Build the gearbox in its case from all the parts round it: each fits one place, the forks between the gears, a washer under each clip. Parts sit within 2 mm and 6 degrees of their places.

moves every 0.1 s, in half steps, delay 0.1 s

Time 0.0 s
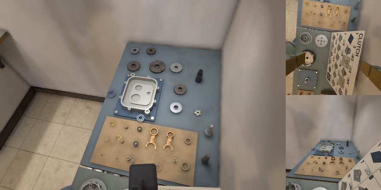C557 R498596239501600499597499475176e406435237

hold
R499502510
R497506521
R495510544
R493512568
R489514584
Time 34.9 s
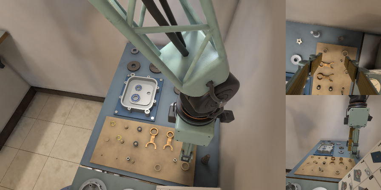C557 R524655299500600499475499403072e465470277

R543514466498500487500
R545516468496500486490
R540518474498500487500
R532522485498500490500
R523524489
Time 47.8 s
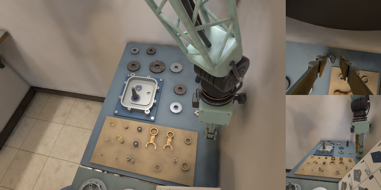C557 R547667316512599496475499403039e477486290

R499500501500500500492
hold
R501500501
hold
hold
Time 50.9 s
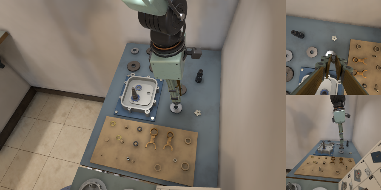C557 R516651345513599495475499403015e452472304

R419502570
R418502569
R419498564
R425500554501498501500
R432502544
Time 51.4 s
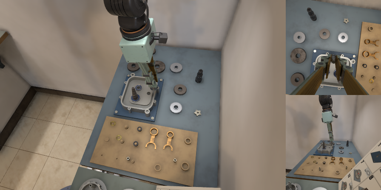C557 R495651363513599495475499403015e439471316

R438506531
R447508520
R458510514
R469512510
R482514505
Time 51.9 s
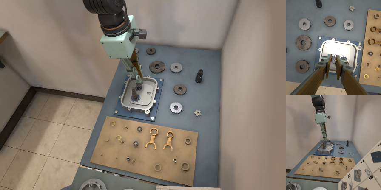C557 R480653370513599496475499403015e431470322

R493516502
R500516500
R501514501
R500510500
R500506500
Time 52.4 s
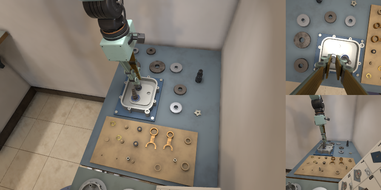C557 R479658371512599496475499403015e432473325

hold
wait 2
R499500501
hold
R499502501
hold
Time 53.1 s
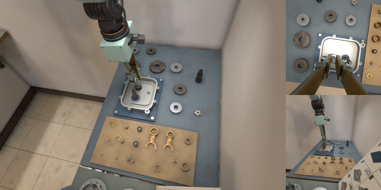C557 R479658371513599496475499403015e432473325

hold
hold
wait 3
R501500499
R503502500
hold
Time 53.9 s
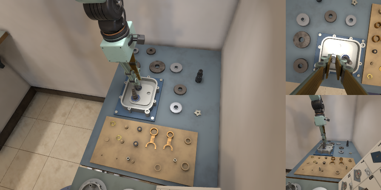C557 R479659371513599496475499403015e432474326

R501502501
R500502500
R500504500
hold
R500502500
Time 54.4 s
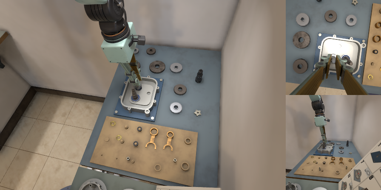C557 R479660371512599496475499403015e433474326

hold
hold
R500500500
hold
R501504501
R500506500
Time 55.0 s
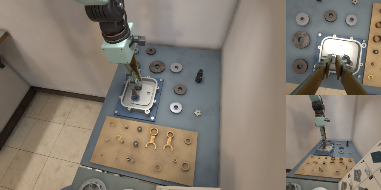C557 R479660371512599496475499403015e433475326

R499508501
R499506501
R500506500
R501508501
R500510500
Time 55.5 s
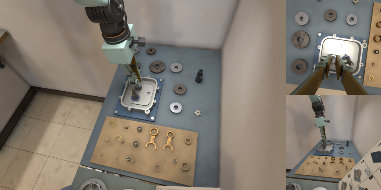C557 R479662371513599496475499403015e433476327

R500512500
hold
hold
hold
R501510499
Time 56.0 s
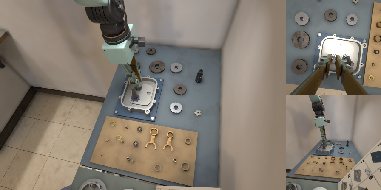C557 R479662371513599496475499403015e433476327

R501506499
R501502499
R499500499
hold
R500500500500500500515
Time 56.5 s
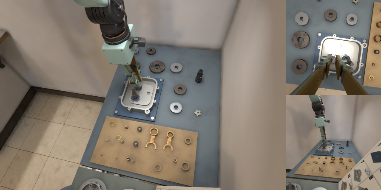C557 R479662371513599496475500403015e433475327

hold
hold
hold
R501500499
R508498497
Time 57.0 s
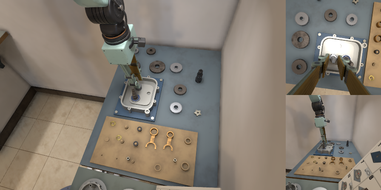C557 R479662371513599496475499403031e433475327

R517496496
R529492494
R535492491500500500504
R532492491
R525492496
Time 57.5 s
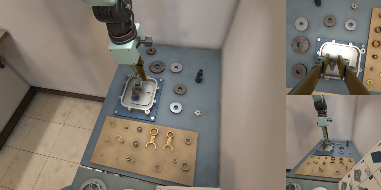C557 R485660369512599496475499403035e436475325

R514496499
R504498498500500500497
hold
R500500500499500499507
hold
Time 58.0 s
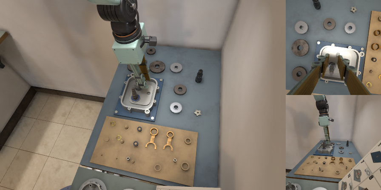C557 R488659369512599496475499403032e438475323

hold
hold
hold
R512500505500500500505
R528500511500500500506
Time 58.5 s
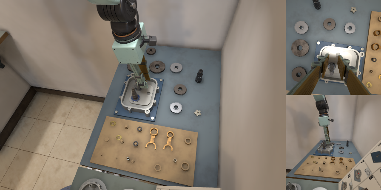C557 R488659369512599496475499403036e438475324

R552498520
R574494525500500500505
R588492530
R593494534501500499506
R595496534
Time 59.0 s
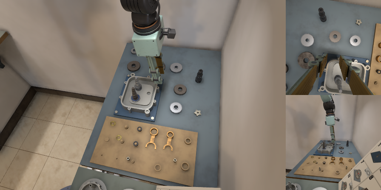C557 R506658375511599495475498403048e445481325

R600500532503500497504
R594504527
R585508522
R572512516
R563512510
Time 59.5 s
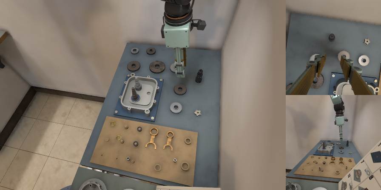C557 R530659383510599495475498403052e458493326

R553510504
R541510499501500496497
R532510497
R528510496501500496495
R524510494501500499506
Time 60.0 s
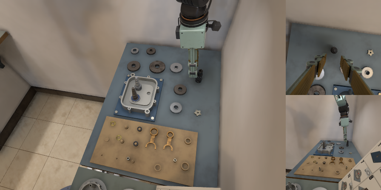C557 R542661383511599496475499403046e465500327

R522512493
R522512496
R521508497
R515506498
R508504497500500497503
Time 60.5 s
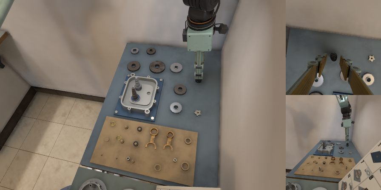C557 R548664382511599496475499403047e469504326

hold
R500500500501500499495
R500502500500500500500
hold
hold
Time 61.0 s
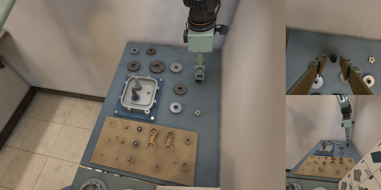C557 R548664382512599496475499403045e470504326

hold
hold
R500498500500500500489
hold
hold
hold
